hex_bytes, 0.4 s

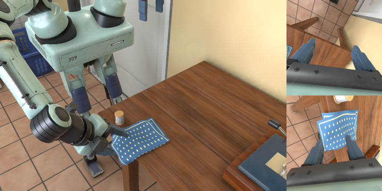R -75 550 455, 53 75 39, 60 -66 45, 56. L 32 355 905, 0 100 0, 60 0 80, 91. Camera 591, 0 64 77, 100 0 0

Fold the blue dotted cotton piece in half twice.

8919887A2BBC7F87FB677800800800800800800070
